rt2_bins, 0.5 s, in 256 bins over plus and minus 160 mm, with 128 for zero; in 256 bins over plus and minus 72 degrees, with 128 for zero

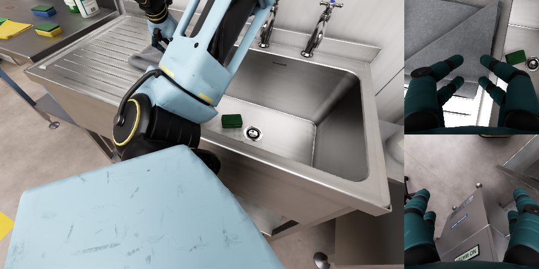R 418 -242 1033, 0 0 -100, 0 100 0, 112, tips 19 -66 131, 19 66 131, -19 66 131, -19 -66 131. L 189 677 982, 26 35 -90, 81 -59 0, 22, tips 19 19 131, 19 -19 131, -19 -19 131, -19 19 131. Camera 78 70 1302, 20 56 -80, 94 -34 0

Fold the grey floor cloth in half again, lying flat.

0 128 128 128 128 128 128 0 128 128 128 128 128 128 128 128 128 128 128 128 128 129 119 128 128 128 204 128 128 128 128 128 128 128 128 128 128 128 128
